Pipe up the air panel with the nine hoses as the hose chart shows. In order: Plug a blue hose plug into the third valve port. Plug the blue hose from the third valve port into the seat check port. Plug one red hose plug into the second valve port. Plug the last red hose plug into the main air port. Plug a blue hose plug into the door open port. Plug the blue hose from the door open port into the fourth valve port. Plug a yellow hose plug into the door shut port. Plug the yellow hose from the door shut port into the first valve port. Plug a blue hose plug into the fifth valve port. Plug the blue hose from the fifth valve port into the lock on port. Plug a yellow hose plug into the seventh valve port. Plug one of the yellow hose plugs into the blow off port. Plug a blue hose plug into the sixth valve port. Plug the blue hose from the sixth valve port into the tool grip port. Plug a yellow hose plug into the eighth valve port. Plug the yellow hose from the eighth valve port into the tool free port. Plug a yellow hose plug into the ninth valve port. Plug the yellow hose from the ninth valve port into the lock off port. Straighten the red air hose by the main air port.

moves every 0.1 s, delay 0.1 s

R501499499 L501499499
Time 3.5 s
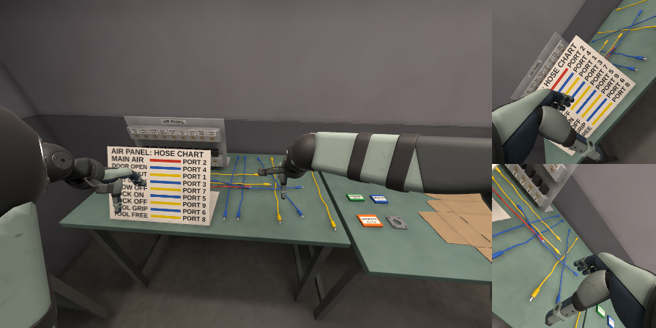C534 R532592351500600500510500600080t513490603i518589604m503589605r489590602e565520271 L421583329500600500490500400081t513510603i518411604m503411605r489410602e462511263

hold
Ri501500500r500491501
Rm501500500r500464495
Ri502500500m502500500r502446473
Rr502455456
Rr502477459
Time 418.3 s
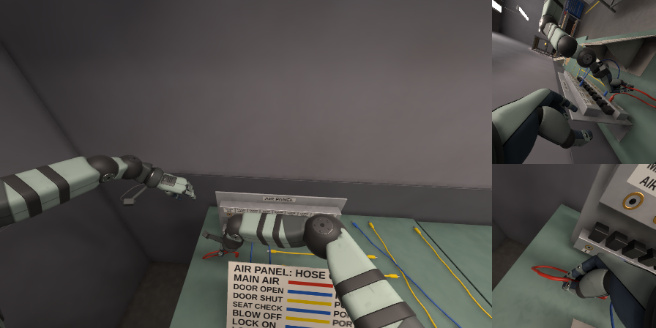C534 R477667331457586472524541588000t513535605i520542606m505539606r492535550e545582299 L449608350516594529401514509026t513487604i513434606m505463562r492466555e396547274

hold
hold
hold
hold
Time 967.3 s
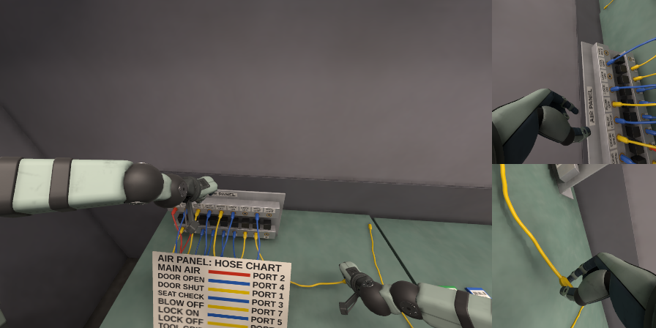C534 R595673313535594503494500600004t513526605i514548605m505538553r492536547e623578257 L468597342471588538430507429017t512481605i513440605m505464562r492466555e413525272

R500497506501513496500
R500498506502512497500
R500498505502510497500
R500499503501508498500
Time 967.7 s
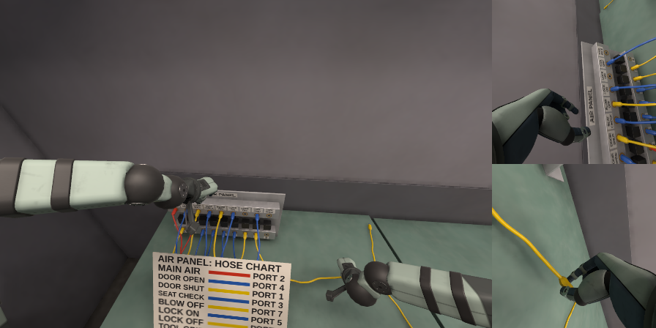C534 R595673315539592498510498599004t512526605i514548605m505538553r492536547e618580265 L468598341471588538430507429017t512481605i513440605m505464562r492466555e413525272

R500499502500506498500
hold
hold
hold
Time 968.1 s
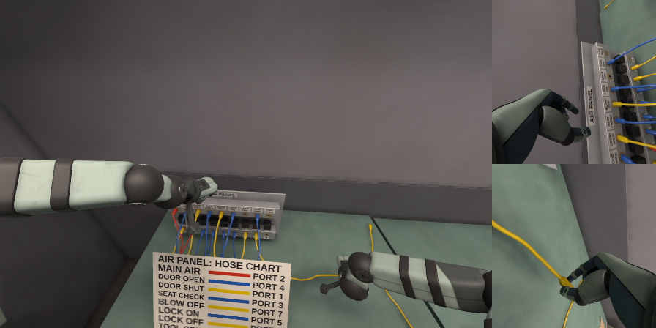C534 R595673317541591496518497598003t512526605i514548605m505538553r492536547e614582271 L469598341471588538430507429017t512481605i513440605m505464562r492466555e413525272

hold
hold
R498497501500499500500t502511496i501490497
R495495503501497500500
R492492505501495499500
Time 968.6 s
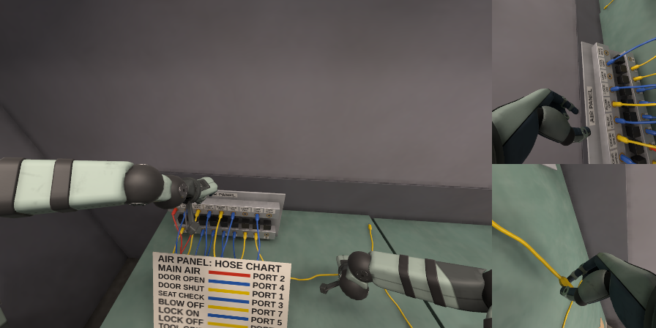C534 R594672317541591497516496599003t512527604i513548606m505538553r492536547e614581271 L468598341471588538430508429017t512481605i513440605m505464562r492466555e413525272

R490490506501494499500
R488487508501492499500
R486486510501491498500
R485485510501490498500
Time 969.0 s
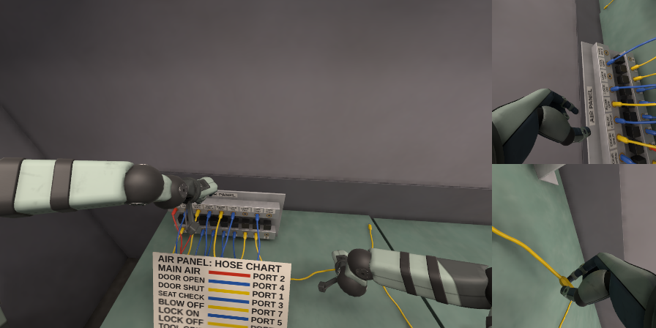C534 R590667321543590502506495600003t513527604i513548606m505538552r492536547e614578272 L469598341471588538430507429017t512481605i513440605m505464562r492466555e413525272

R484486510501490499500
R485486509501490499500
R486487509501490498500
R486487508501489498500
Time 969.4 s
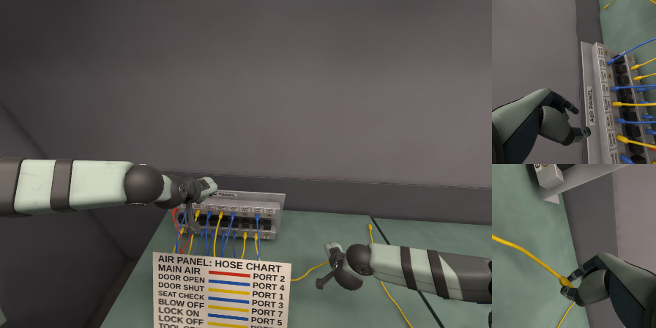C534 R585662325544589509492494600003t513527604i513548606m505538552r492536547e613576273 L469598341471588538430507429017t512481605i513440605m505464562r492466555e413525272

R486488508501490499500
R486488507501490499500
R486489506501490499500
R486489506501490500500e502497496
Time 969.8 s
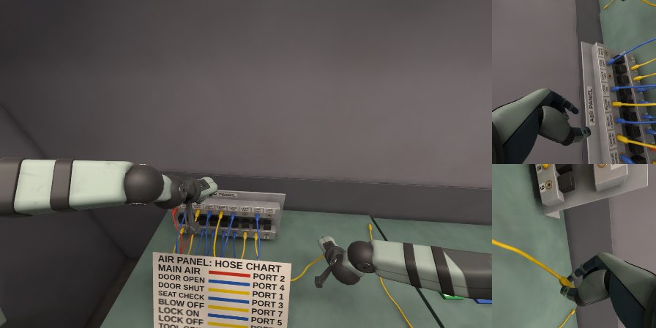C534 R579658329544588517477493597003t513527604i513548606m505538552r492536547e613572272 L469598341471588538430507429017t512481605i513440605m505464562r492466555e413525272

R486490506500490501500
R486490505500490502500
R486489505500489502500
R487491505500489501500
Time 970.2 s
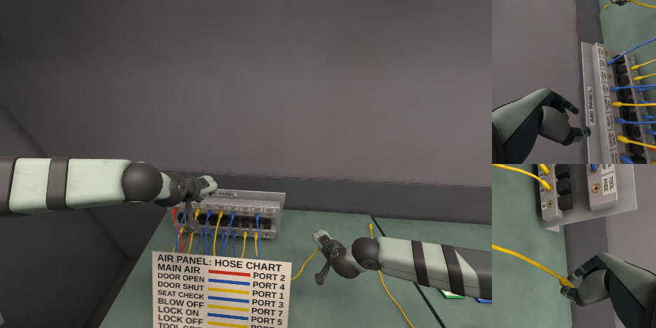C534 R573652332540589523463492593003t513527604i513549606m505538552r492536547e614569271 L469597341471588538430508429017t512481605i513440605m505464562r492466555e413525271

R487491505500490501500
R487491505500490502500
R486491505500490502500
R486492504500490501500
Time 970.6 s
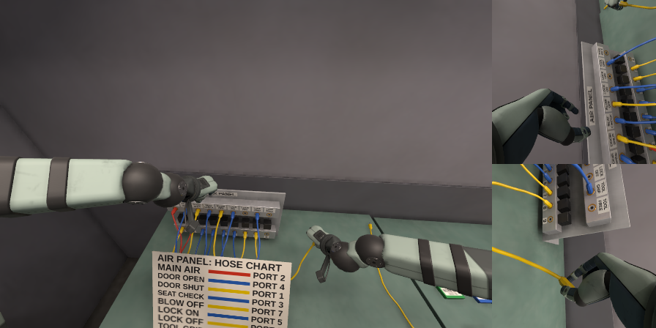C534 R567649335534590529450492586003t513527604i513549606m505538552r492536547e615567269 L469597341471588538430508429017t512481605i513440605m505464562r492466555e413525271

R486492504500490501500
R487492504500490502500
R487493504500490502500
R487494504500490501500t502510497i502488495
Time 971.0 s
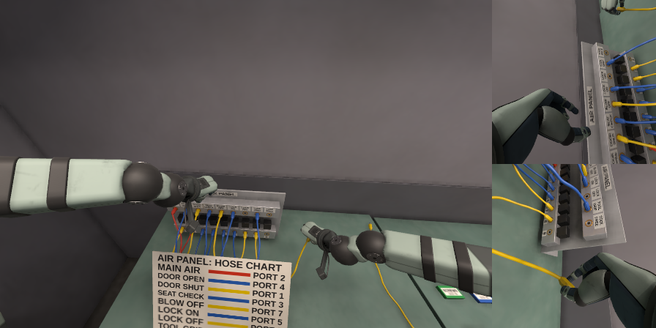C534 R561646337528590533438491578003t513527604i513549606m505538552r492536547e615566269 L469597341471588538430508429017t512481605i513440605m505464562r492466555e413525271

R486494503500490501500
R486494502500490501500
R486494503500490502500
R486495503500490502500
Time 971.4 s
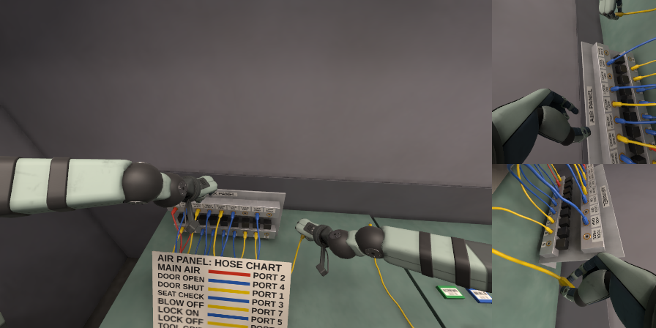C534 R555644339521591536427490568003t513527604i513548605m505538552r492536547e614565270 L469597341471588538430507429017t512481605i513440605m505464562r492466555e413525271

R486496502499490501500e497502505
R487496502499490501500
R487495502498490501500
R486495502498490501500
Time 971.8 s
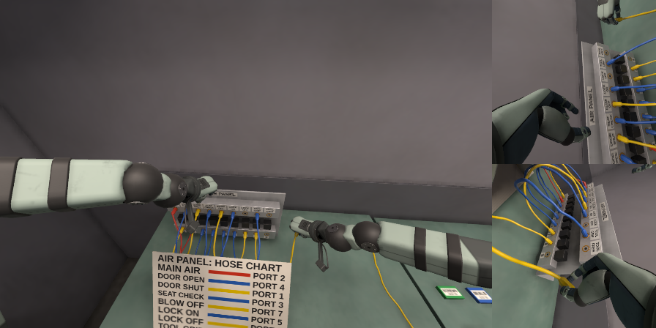C534 R549643340514592538418489556003t513527604i513548605m505538552r492536547e613566271 L469597341471588538430508429017t512481605i513440605m505464562r492466555e413525271

R486495502499490501500
R486496502499490502500
R486496502499490502500
R486497502499490501500
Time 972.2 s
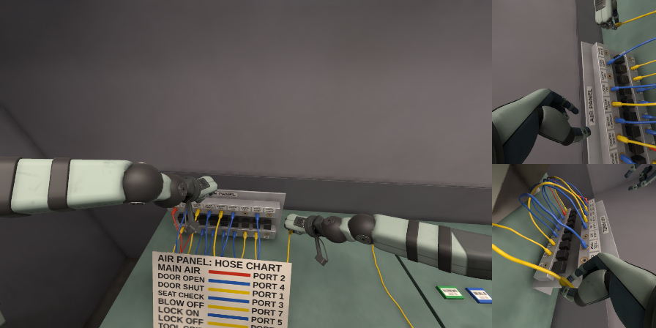C534 R544641342507593537411489544003t513527604i513548605m505538552r492536547e611564273 L469597341471588538430507429017t512481605i513440605m505464562r492466555e413525271

R486497502499490501500i502490497
R486498502498490501500
R485498502498489501500
R484498503499490501500
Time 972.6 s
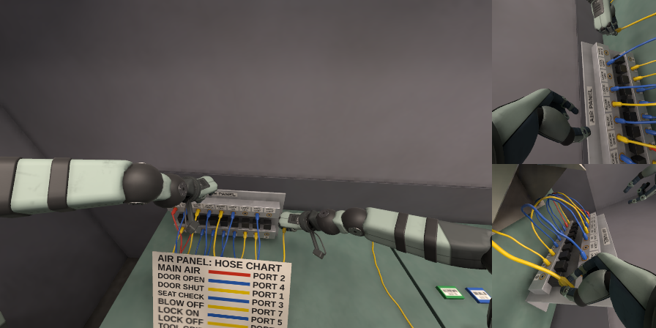C534 R537640343500593536405488530003t513527604i514548606m505538552r492536547e607564277 L469597341471588538430508429017t512481605i513440605m505464562r492466555e413525271

R483498504499490501500
R483499505499490501500
R483500506499490500500
R484500506499491500500
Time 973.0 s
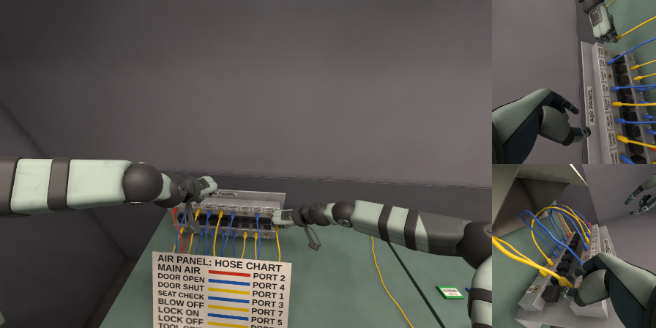C534 R530640345494594533402488516003t513527604i514548606m505538552r492536547e602564282 L469597341471588538430508429017t512481605i513440605m505464562r492466555e413525271

R486499505500493500500
R490500504500495500500
R493500502500496500500
R496500500
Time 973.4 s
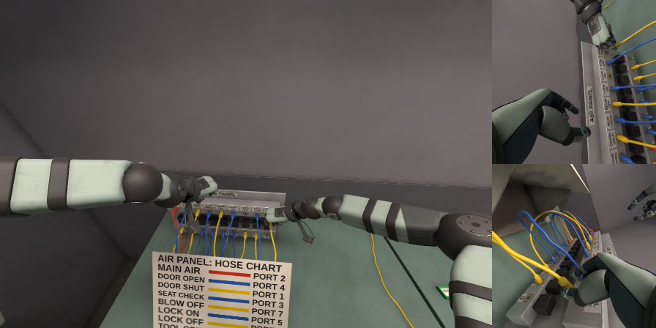C534 R525640347491594532401488507003t513527604i514548606m505538552r492536547e596564286 L469597341471588538430508429017t512481605i513440605m505464562r492466555e413525271

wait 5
R501500499
hold
hold
hold
R500499499
R500499501501501500500
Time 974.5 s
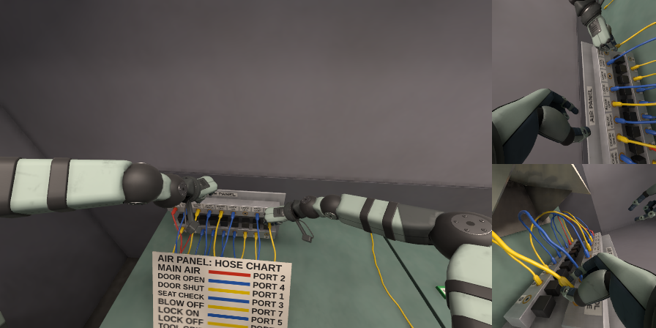C534 R524640348490594532401488505003t513527604i514548606m505538552r492536547e595564287 L469597341471588538430508429017t512481605i513440605m505464562r492466555e413525271

R500500502502501500500
R500500502503501500500t503511497i501489496
R500500501503501500500
R501500501502502500500
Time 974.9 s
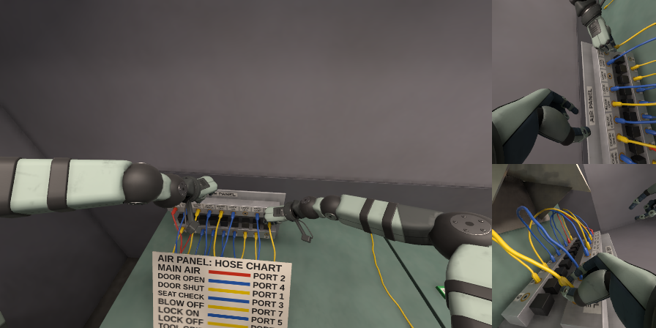C534 R524641349491593535401488506003t513527604i514548606m505538552r492536547e595565287 L469597341471588538430508429017t512481605i513440605m505464562r492466555e413525271

R501500501502501500500
R500499502
hold
R500499501
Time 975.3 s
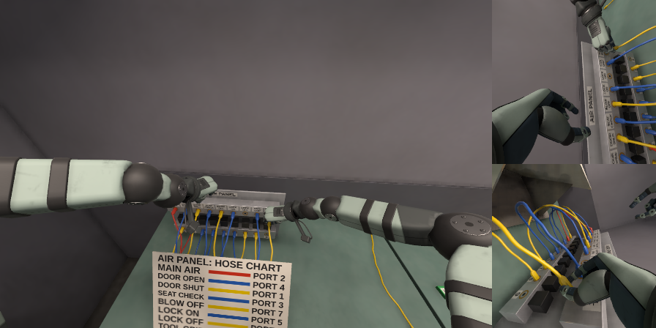C534 R524641350491593537401488507003t515527604i513548606m505538552r492536547e595565287 L469597341471588538430508429017t512481605i513440605m505464562r492466555e413525271

R500499501
R500499501t500510497e499505502
R500499501
hold
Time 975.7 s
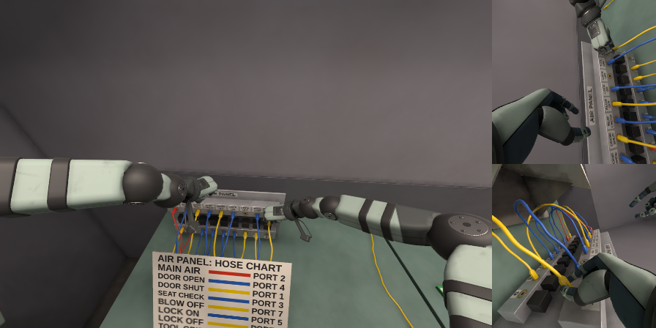C534 R524641351491593537401488507003t514527604i513548606m505538552r492536547e595566287 L469597341471588538430508429017t512481605i513440605m505464562r492466555e413525271

R500499500
hold
hold
hold
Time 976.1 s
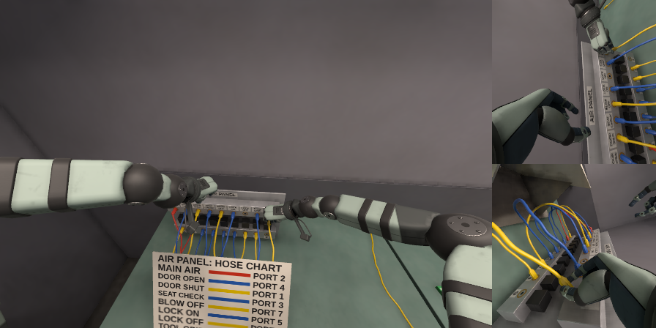C534 R524641351491593537401488507003t514527604i513548606m505538552r492536547e595566287 L469597341471588538430508429017t512481605i513440605m505464562r492466555e413525271

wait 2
R501499499501500500500
R501499499503500500500
R500498499505500499500
R500497499505500499500
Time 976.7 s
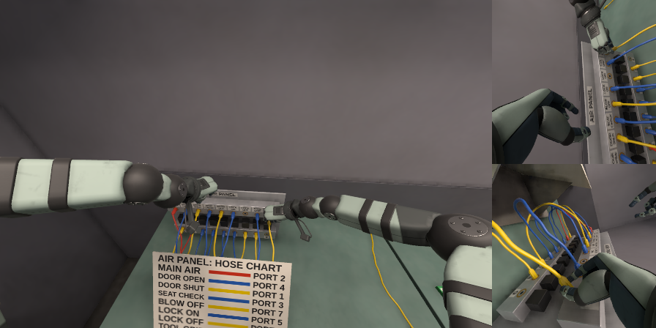C534 R525641351491592538401488507003t514527604i513548606m505538552r492536547e596566287 L469597341471588538430508429017t512481605i513440605m505464562r492466555e413525271

R500497499505500499500
R501498499505500499500
R501498499506499499500t499510497i502488496
R500497499506499500500
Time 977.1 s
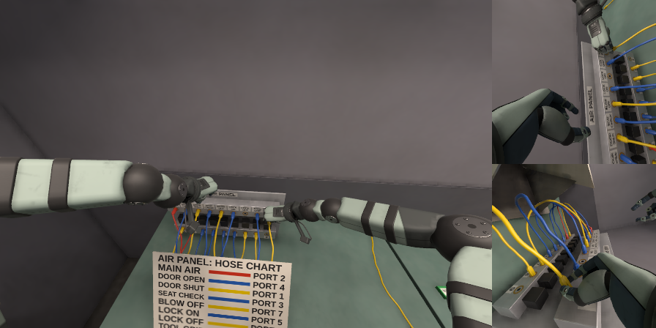C534 R525640351493589546401489506003t514527604i513548606m505538552r492536547e597566286 L469597341471588538430508429017t512481605i513440605m505464562r492466555e413525271

R500497499505500500500
R500497499505500499500
R500498499505499499500
R500498499505499499500t500510497
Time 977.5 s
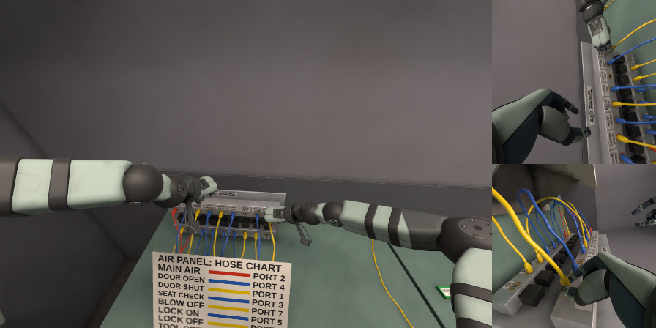C534 R524639351493586551401489504000t513529604i514544605m505538552r492536547e598565285 L469597341471588538430508429017t512481605i513440605m505464562r492466555e413525271

R500499498504500499500
hold
R499499499
hold
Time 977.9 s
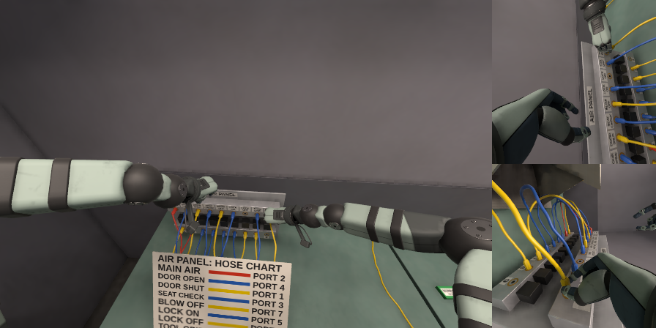C534 R525639351494583556401490503000t513529604i514545605m505538552r492536547e599565285 L469597341471588538430508429017t512481605i513440605m505464562r492466555e413525271

hold
hold
R500499499t502518494i503484493m500500501
Rt504527487i505475485r500500501
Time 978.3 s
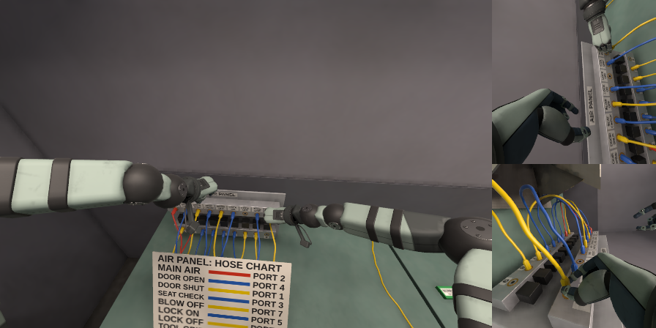C534 R524639351494583556401490503000t513529604i514545605m505538552r492536547e598565285 L469597341471588538430508429017t512481605i513440605m505464562r492466555e413525271

Rt504530484i506472482
Rt504530484i506471482r500501500
Ri506471482
R500499500m500500499
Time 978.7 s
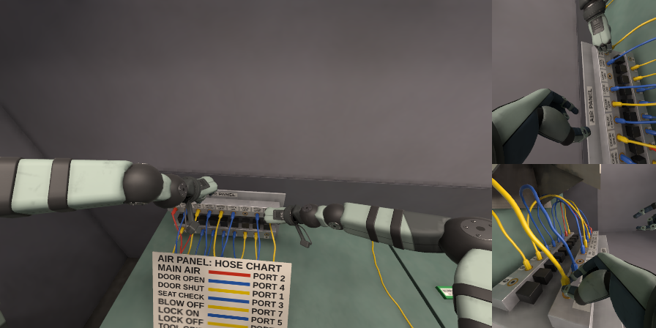C534 R525639351494583556401490503000t513530603i514544605m505538553r492536548e598565285 L469597341471588538430508429017t512481605i513440605m505464562r492466555e413525271

hold
R500499501
R500499502
hold
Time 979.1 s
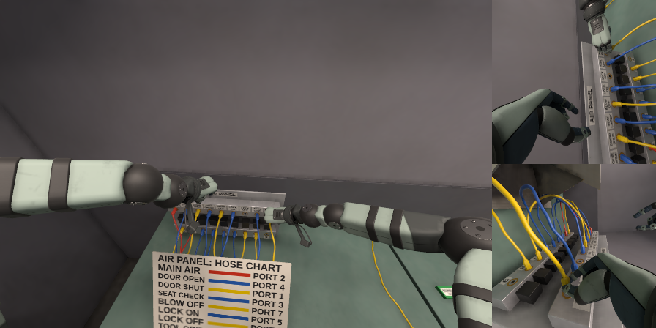C534 R525639352494583556401490503000t513531603i514545605m505538553r492537547e598565285 L469597341471588538430508429017t512481605i513440605m505464562r492466555e413525271

R501500503
R501500504
R501499504501500500500
hold
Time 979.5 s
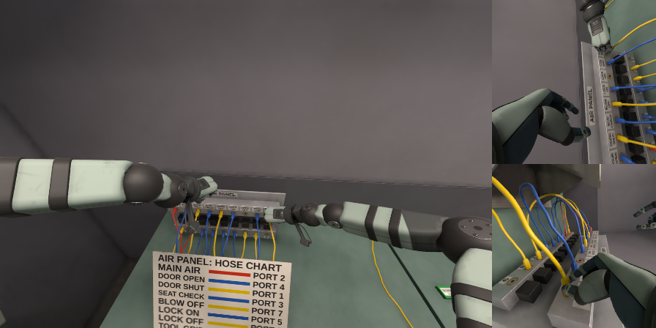C534 R525639353493583555401490503000t513531603i514545605m505538553r492537547e598566286 L469597342471588538430508429017t512481605i513440605m505464562r492466555e413525272

R501499503
R501499504
R501499504
R502499505
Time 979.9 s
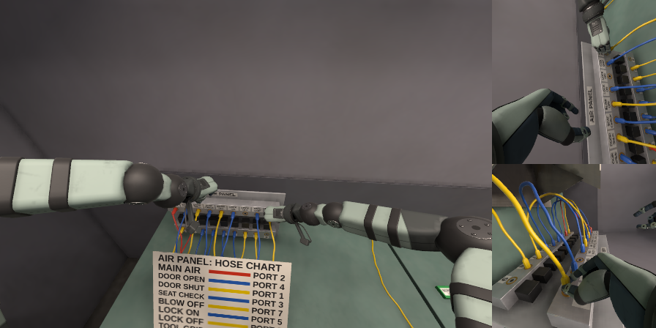C534 R525639353493583556401490503000t514531603i514545605m505538553r492537547e598566286 L469597342471588538430508429017t512481605i513440605m505464562r492466555e413525272

hold
R502499505
R502500506
R503500507
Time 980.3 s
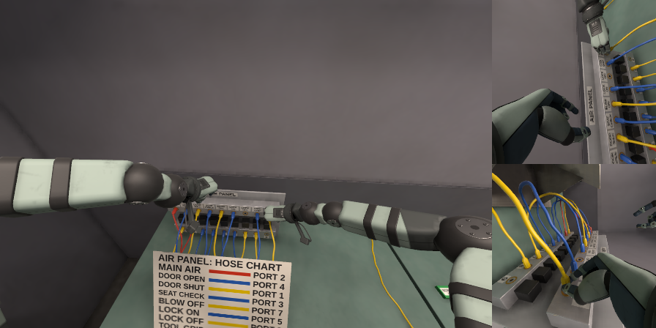C534 R525639354493583555401490502000t514531603i514545605m505538553r492537547e598566286 L469597342471588538430508429017t512481605i513440605m505464562r492466555e413525272

R503499507
R503499507
R503500508
R504500509
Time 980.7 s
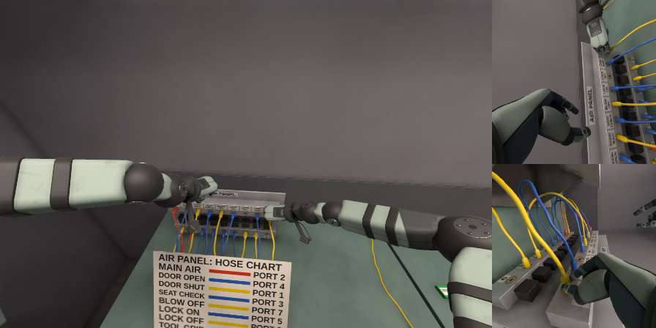C534 R525639355493583555401490502000t515531603i514545605m505538553r492537547e597566287 L469597342471588538430508429017t512481605i513440605m505464562r492466555e414525273

hold
Rt501528486i506469481
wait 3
R503500504t501526487i506470482
R502500503t500523489i505472484
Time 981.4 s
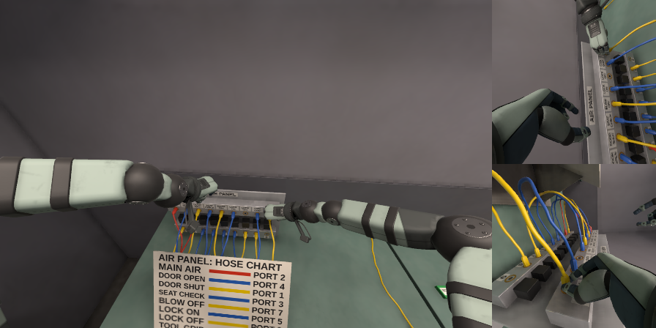C534 R525639355493583555401490502000t515531603i514545606m505538552r492537547e597566287 L469597342471588538430508429017t512481605i513440605m505464562r492466555e414525273

R502500501t500522490i505474486
R502500500t500520491i504476487
R502500499
R501499498t500519492i504477488
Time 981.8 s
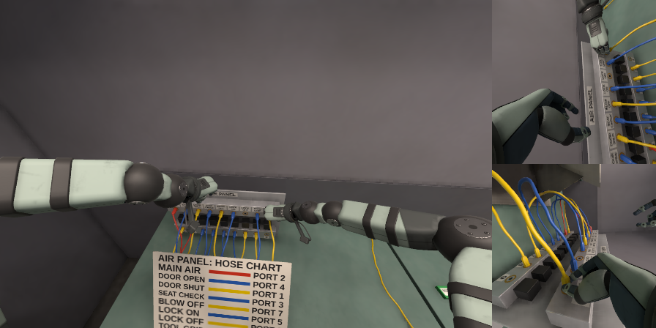C534 R525639354493583556401490503000t514531603i514546606m505538552r492537547e597566286 L469597342471588538430508429017t512481605i513440605m505464562r492466555e413525272

R501499497t501518492
R501499496i504478489
R500499495
R500499494
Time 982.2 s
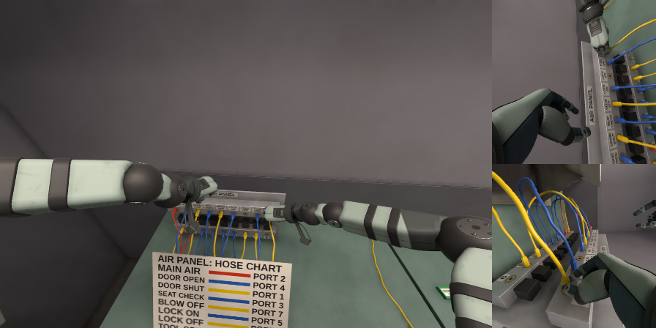C534 R525639353493582556401490503000t513531603i514545606m505538552r492537547e598565285 L469597341471588538430507429017t512481605i513440605m505464562r492466555e413525271

hold
hold
Rt502518493
R500499498500500500500
hold
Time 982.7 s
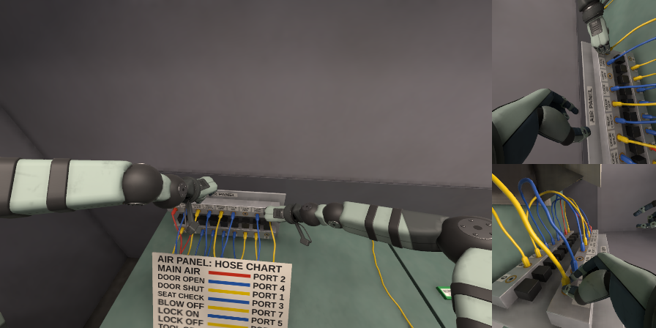C534 R525639353494582556401490503000t512531604i514545606m505538552r492537547e598565285 L469597341471588538430508429017t512481605i513440605m505464562r492466555e413525270

hold
hold
R500499499
hold
hold
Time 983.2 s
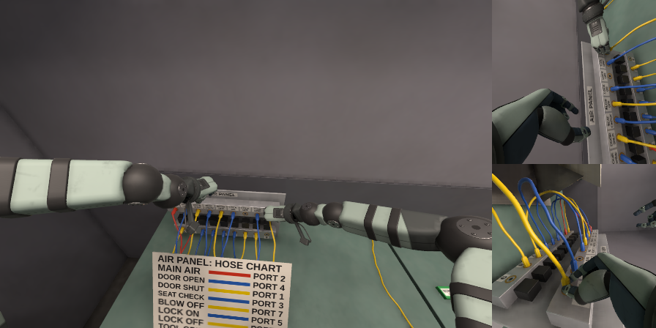C534 R525639353494582556401490503000t512530604i514545605m505538552r492537547e598565285 L469597341471588538430508429017t512481605i513440605m505464562r492466555e413525271

hold
Rt503518493i504480490
Rt502509497i502490496
Rt499500500i500501500
Rt500499500
hold
Rt500499500i500500499
Rt500499500i500501500
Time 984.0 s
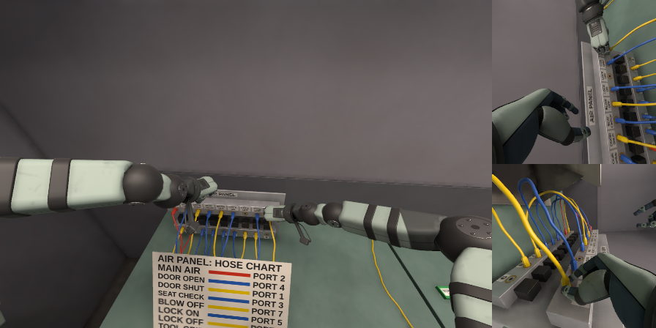C534 R525639354494582556401490503001t512528604i514547606m505538552r492537547e597565285 L469597341471588538430508429017t512481605i513440605m505464562r492466555e413525271

Rt500495500i499506500m500500501r500500501
Rt501490500i499512499m500499504r500499504
Rt500490500i499512499r500498505
Rt500494500i499508500m500499506r500498506
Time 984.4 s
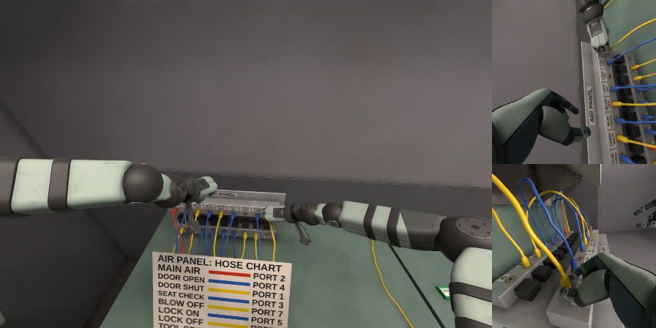C534 R525639354494582556401490503011t512522604i513554605m505537555r492536549e597565285 L469597341471588538430508429017t512481605i513440605m505464562r492466555e413525271

Rt500499500m500500503
Rm500500505r500499503
Rm500500504
Rm500499503
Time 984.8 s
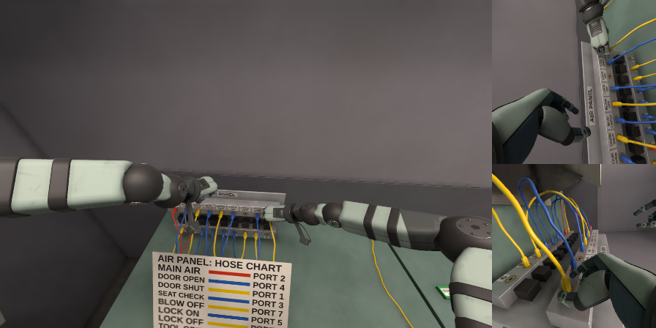C534 R525639354494582556401490503017t512519604i512560605m505536560r492534555e597565285 L469597341471588538430508429017t512481605i513440605m505464562r492466555e413525271

Rm500500502
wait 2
R500497496
R500493493
R500488491
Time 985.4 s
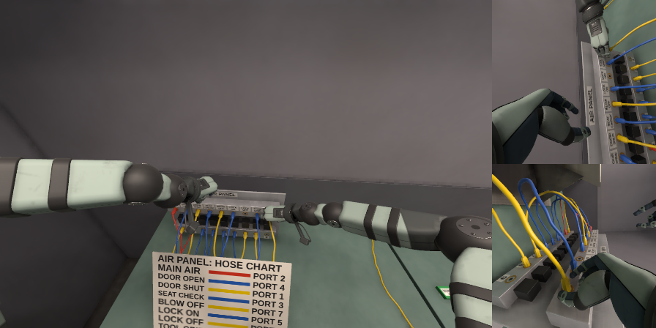C534 R525638353493582556401490503016t513519604i512560605m506536562r492534555e598565285 L469597341471588538430508429017t512481605i513440605m505464562r492466555e413525271

R499484490
R501484490498501500500
R504488489496503501500
R511491488495504501500
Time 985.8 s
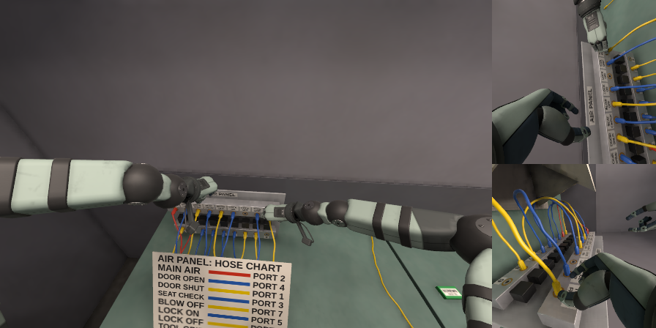C534 R525633350494583555401490504016t513519604i512560605m506536562r492534555e600561283 L469597341471588538430508429017t512481605i513440605m505464562r492466555e413525271

R519493488494505501500
R526495489493506501500
R529496489493506501500
R530498490493506501500
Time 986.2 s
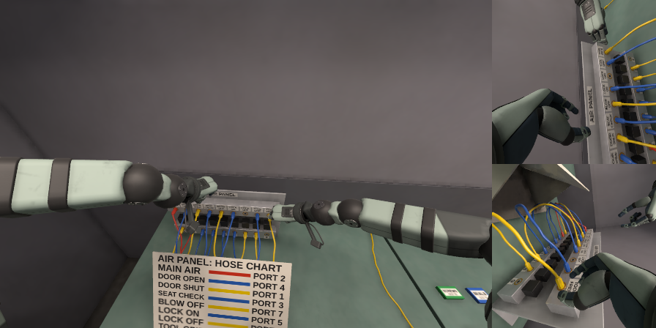C534 R532630345496587549401489512016t513519604i512560605m506536562r492534555e605558277 L469597341471588538430508429017t512481605i513440605m505464562r492466555e413525271

R527499493494506501500e514503486
R526501494495506500500
R525502495496505500500
R525503495497505500500
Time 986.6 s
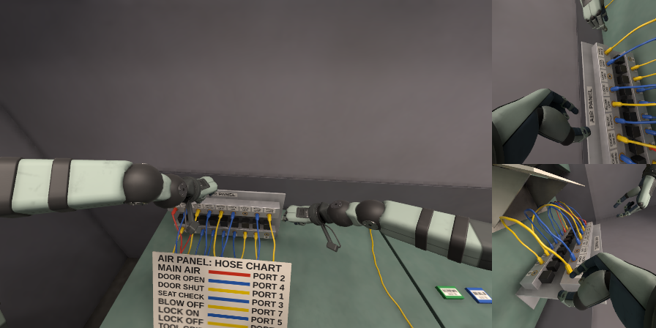C534 R545630342500592540403490523016t513519604i512560605m506536562r492534555e612559269 L469597341471588538430508429017t512481605i513440605m505464562r492466555e413525271

R526505495496505500500
R525506495496505500500
R525507496496506500500
R525507496497506500500
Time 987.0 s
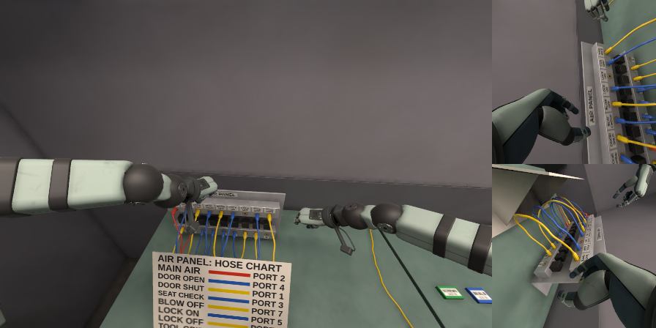C534 R555632340502593536405491529016t513519604i512560605m506536562r492534555e615560266 L469597341471588538430508429017t512481605i513440605m505464562r492466555e413525271

R526508495496505500500
R525508495496505500500
R525508495496505500500
R525507496497505500500
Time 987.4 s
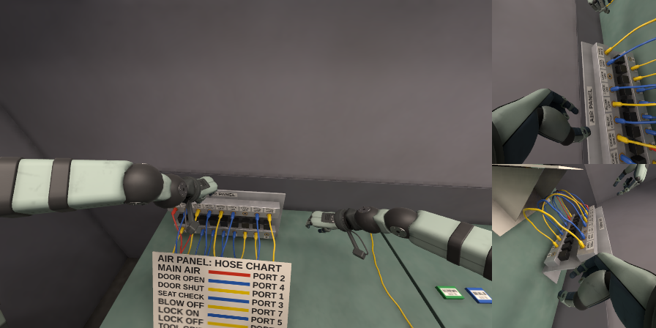C534 R567637339504595529408492538016t513519604i512560605m506536562r492534555e619562261 L468597341471588538430508429017t512481605i513440605m505464562r492466555e413525271

R526506496497506500500
R526506496497505500500e505507492
R525505496497505500500
R524505495497504500500
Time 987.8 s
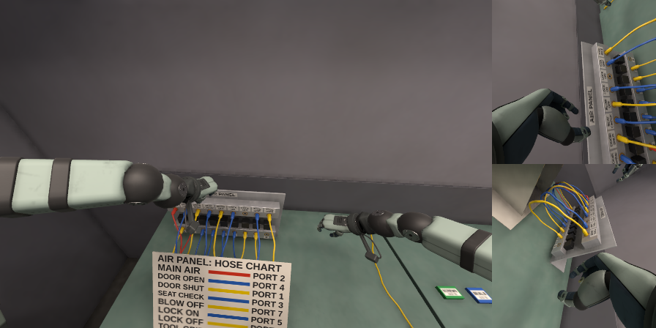C534 R579639337506597525411494545016t513519604i512560605m506536562r492534555e621563257 L469597341471588538430507429017t512481605i513440605m505464562r492466555e413525271

R525504495498504500500
R525506494498504501500
R525505495499504501500
R525505495499504500500
